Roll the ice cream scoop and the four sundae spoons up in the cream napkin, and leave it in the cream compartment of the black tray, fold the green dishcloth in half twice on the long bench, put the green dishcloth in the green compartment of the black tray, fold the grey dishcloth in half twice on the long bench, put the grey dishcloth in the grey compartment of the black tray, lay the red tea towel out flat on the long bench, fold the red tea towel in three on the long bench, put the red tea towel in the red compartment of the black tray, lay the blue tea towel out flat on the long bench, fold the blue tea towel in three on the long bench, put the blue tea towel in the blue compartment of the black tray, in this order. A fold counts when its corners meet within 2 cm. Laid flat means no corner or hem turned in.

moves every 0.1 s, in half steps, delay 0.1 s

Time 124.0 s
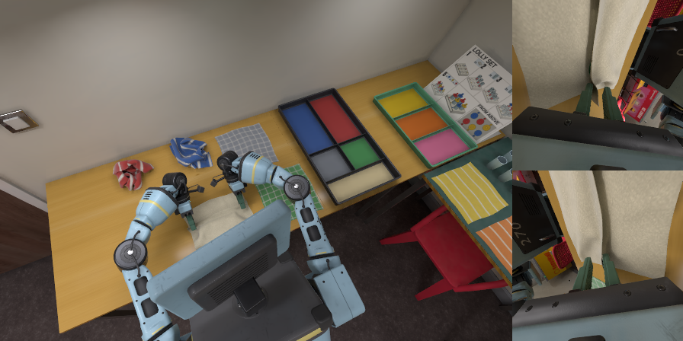C562 R496773349529571436471570565020e547722348 L446773325528572436529430435020e410723287

R491472522521500508508e510464497 L491472529521500508503
R495476513524500511500 L492474525521500506500
R497480503527500513512 L494478521523498502492
R501482496529500513500 L494484515522496500500
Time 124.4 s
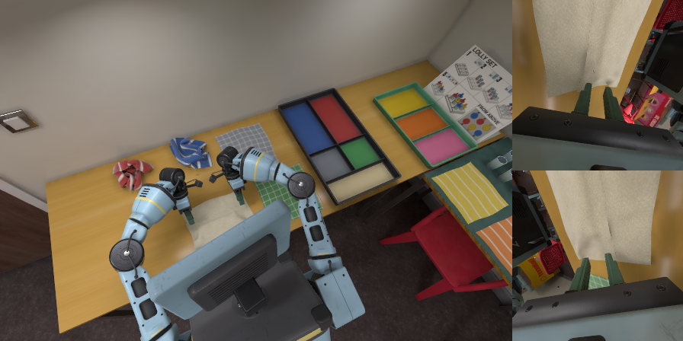C562 R495768353523583449466556575034e550715347 L444768331525581448532442425023e409716286

R503482493529500513511 L496486511522496498492
R505484487529500513500 L498486512523496496500
R507486483529500513511 L499486514523496496497
R507486483527500513500 L499488513521496495500
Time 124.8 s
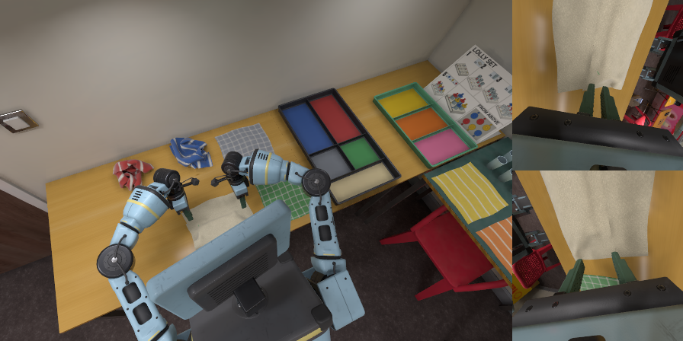C562 R495764351514594469462534586057e560706347 L444765334528589463534455417009e404712282

R508488484527500513512 L502488511521496495500
R508488484529500513500e541466488 L499486513523496496500
R507488483529500513506e537466487 L500486511521496495500
R506488485522500511500e526474489 L501488509517496496500
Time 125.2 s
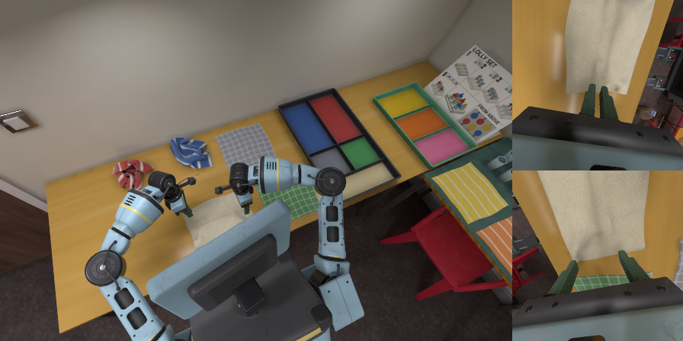C562 R497762347504599490459511591080e570699345 L444762336531593479535468412009e399710277

R504492491515500506500 L502492507512496496503
R501496496509500504500 L500496504507498498503
L499498502503500499495
hold
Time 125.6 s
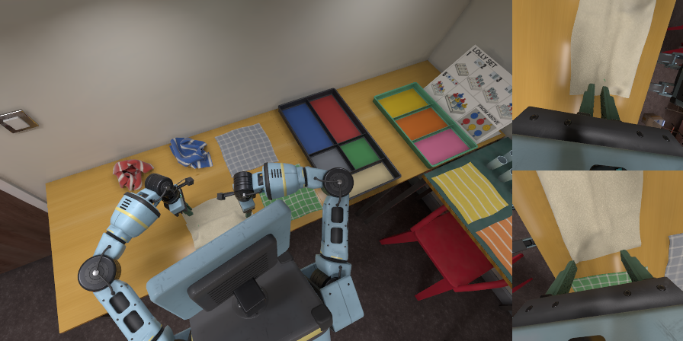C562 R498760345500600501459499591080e574695344 L444760337534593487536475410006e396709273

hold
hold
hold
R490502494500500500504 L506506507501500498500
R477504487500500500512 L513510516504500495500
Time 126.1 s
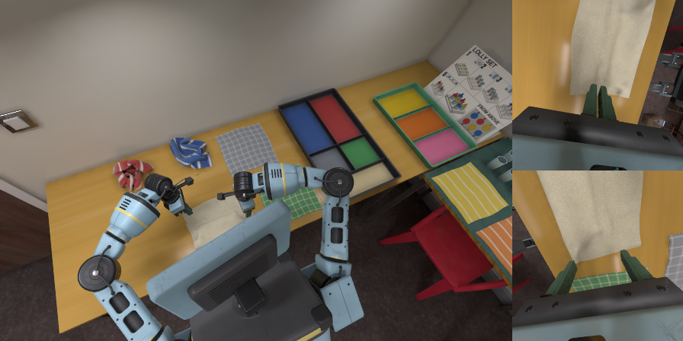C562 R498760345500600500459500591080e574695344 L444760338534593487536474410005e395709273

R464506475 L520514525506498490500
R455508466500500500520 L524516531507496488500
R451510461 L526518532508498486500
R451512461500500500528 L527518530508498486504
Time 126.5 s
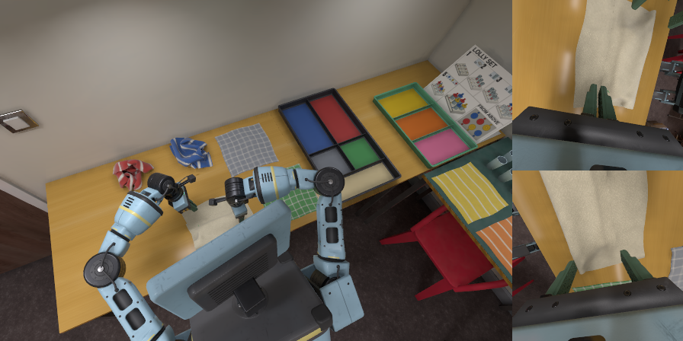C562 R489762339500600500459500591087e567695344 L448764343541591492536476410005e397712276

R452516462e445498494 L526520532508498486504
R454520465e447500492 L523522530508498486504
R463526473e457508496 L520534525506498490500
R475532482e470516501 L517544517
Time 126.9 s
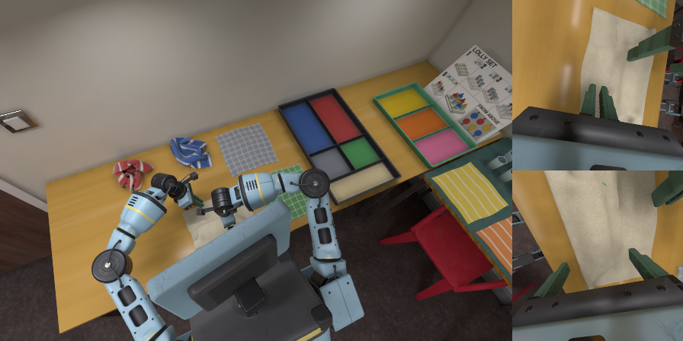C562 R479765331500600500459500591108e555695343 L454768350550586497534477409009e399718279

R485532490e480512501 L513542511
R493526495 L509534505
L506518502500500500503
R499504497 L502506501500500500503
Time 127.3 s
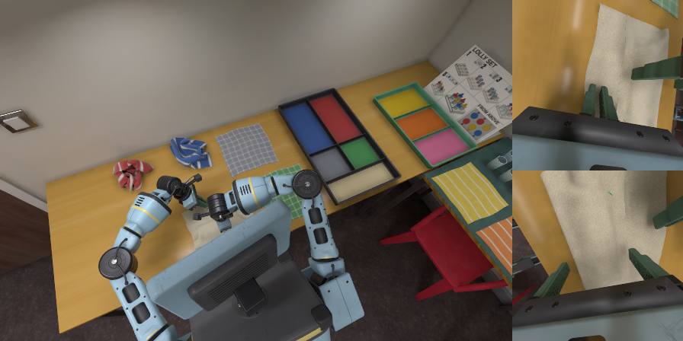C562 R476771329500600500459500591108e550698343 L456777352551586498534477409009e401723281

L500500500500500500496
R500500500
hold
hold
hold
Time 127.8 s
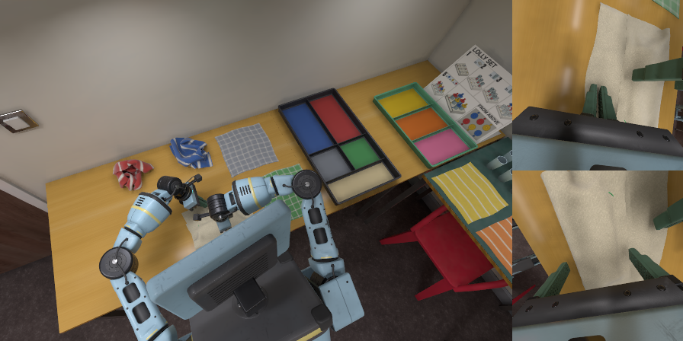C562 R476772329500600500459500591108e550698343 L456777352551586498534477409006e401724281

hold
L500504500500500500504
L500506500500500500504
L500506500500500500497
L500506500
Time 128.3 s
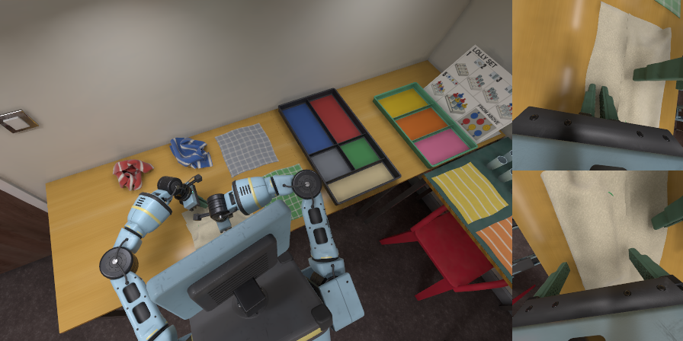C562 R476772329500600500459500591108e550698343 L456778352551586498534477409003e401724281

L501506498
L500504500
L500504500
hold
hold
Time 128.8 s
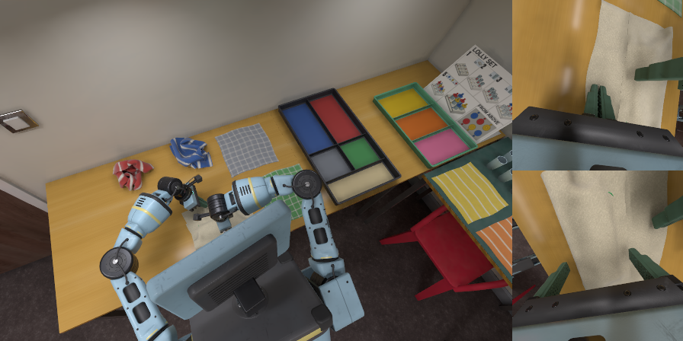C562 R476771329500600500459500591108e550698343 L456778352551586498534477409003e401725281

R500506500
R499514502
R499520502 L500506500
R500524500
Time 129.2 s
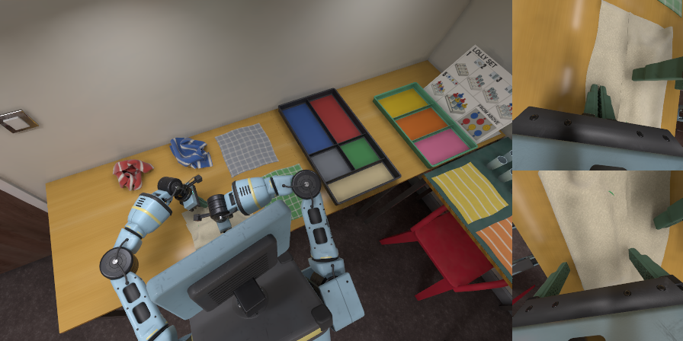C562 R476773329500600500459500591108e550699343 L456778352551586498534477409003e401725281

R500522500
R500516500
R500508500
hold
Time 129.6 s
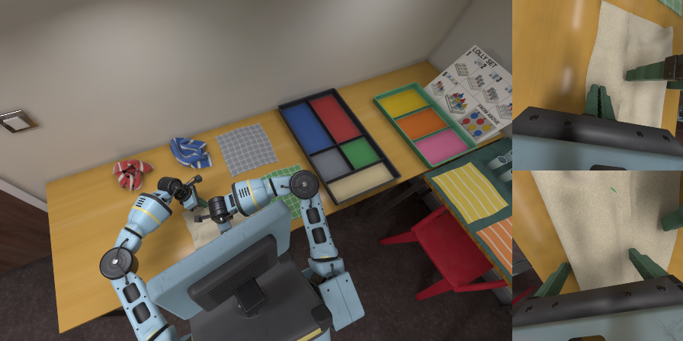C562 R476777329500600500459500591108e549701344 L456778352551586498534477409003e401725281

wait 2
R501502503
R501504503
R500506500
R498506499
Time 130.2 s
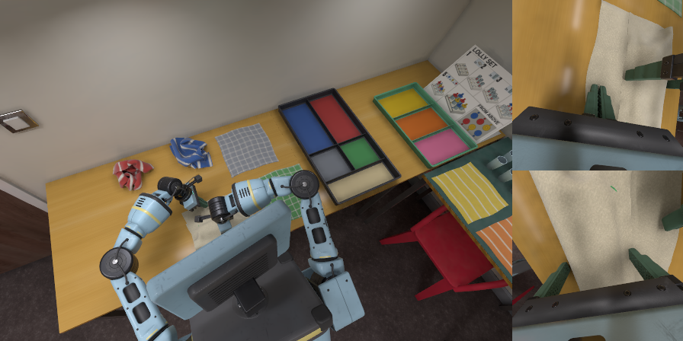C562 R476778329500600500459500591108e549701344 L456778352551586498534477409003e401725281

R497506501
R499506502
hold
hold
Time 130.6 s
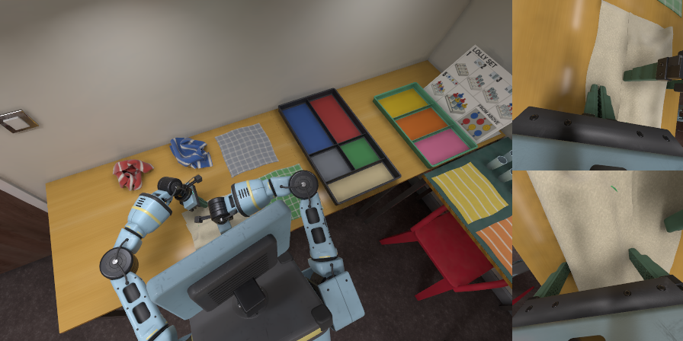C562 R476779329500600500459500591108e548702344 L456778352551586498534477409003e401725281

hold
R501500498
R501500496
R503500493
R504498489
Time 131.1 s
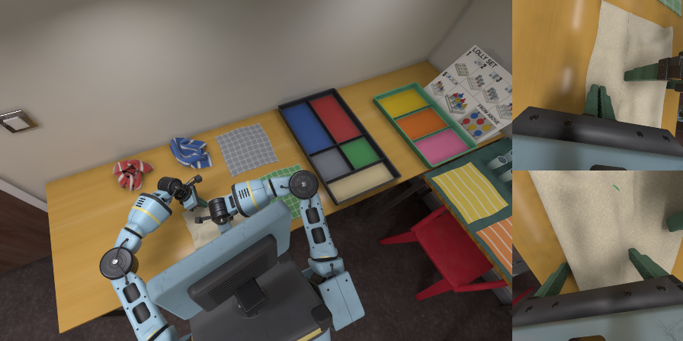C562 R477779328500600500459500591108e549702344 L456778352551586498534477409003e401725281

R505498487
R504500489
R504500489
R504500489
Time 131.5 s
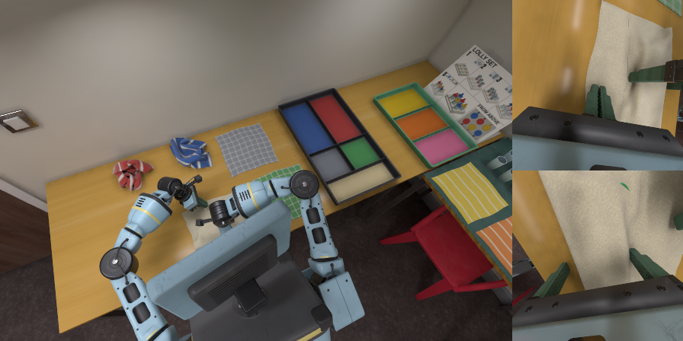C562 R478779326500600501459499591108e549701344 L456778352551586498534477409003e401725281

R505502487
R504502489
R504502489
R507502488
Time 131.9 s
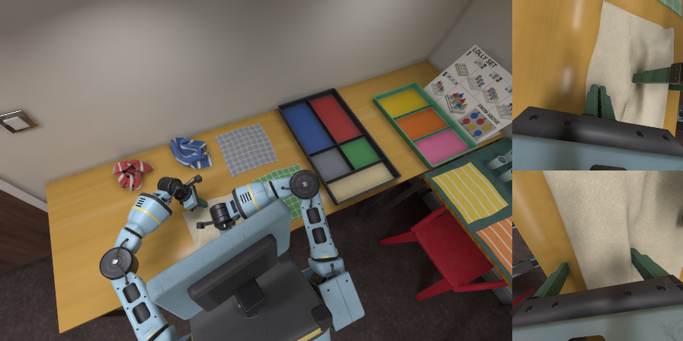C562 R479779323500600501459499591108e549701344 L456778352551586498534477409003e401725281

R506500490
R503500493498500499500
hold
hold
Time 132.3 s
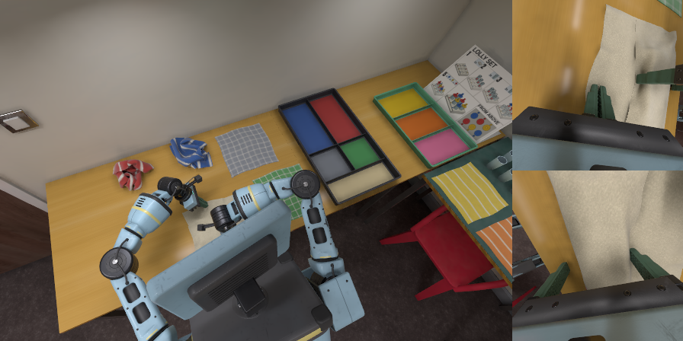C562 R480779321500600500459500591109e549700344 L456778352551586498534477409003e401725281

hold
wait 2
R501500496
R504500495500500500494
R505500493
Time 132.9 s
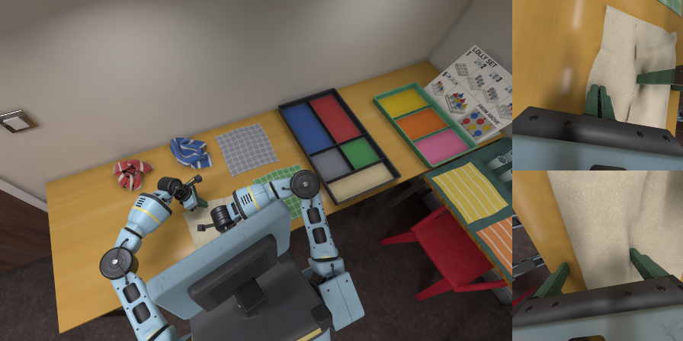C562 R480779321500600500459500591109e549700344 L456778352551586498534477409003e401725281

R505500491500502500493
R506500490e500488496
R507500488500500500495e500488496
R507500488
